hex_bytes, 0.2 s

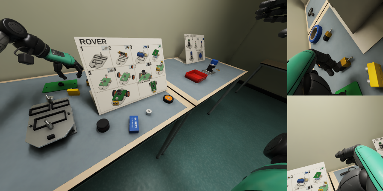R 325 -38 308, -80 51 31, 7 -44 90, 96, tips 15 -12 123, 21 106 124, 4 106 125, -13 107 122, -28 104 102. L -333 272 436, -16 96 23, -81 1 -59, 42, tips 15 -18 125, 23 -75 126, 6 -75 125, -10 -40 66, -21 -39 59. Base. Head -23 22. Camera 1146, 8 63 77, 99 -12 0

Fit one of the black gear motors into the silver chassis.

8008008008008008000008008008008008008008008008008008008008008008008008008008008008009028008008008008008008008008008008008008008008008338BD70A800800
